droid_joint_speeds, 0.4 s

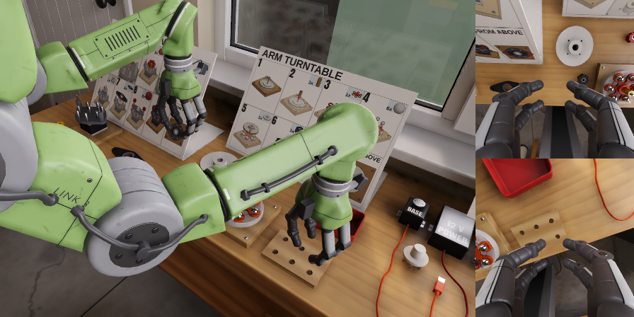R joints 19 -25 50 75 137 124 -137, 404 -305 875, 1 0 -100, -26 -97 0, 26, tips 19 -21 147, 18 21 147, -18 21 146, -18 -21 147. L joints -15 -20 58 67 130 134 -120, 448 101 927, 0 0 -100, 9 -100 0, 35, tips 19 26 147, 18 -26 147, -18 -26 147, -18 25 147. Torso joints 814. Base. Camera -8 -455 1389, 61 50 -62, 66 -75 4

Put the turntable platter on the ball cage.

[0.00, 0.00, 0.00, 0.00, 0.00, 0.00, 0.00, 0.80, 0.000, 0.000, 0.000, 0.000, 0.000, 0.000, 0.000, 0.000, 0.000, 0.000, 0.000, 0.000, -0.01, 0.11, -0.13, 0.00, 0.01, -0.01, 0.45, 0.72, 0.000, 0.000, 0.000, 0.000, 0.000, 0.000, 0.000, 0.000, 0.000, 0.000, 0.000, 0.000, 0.000, 0.000, 0.000, 0.000]
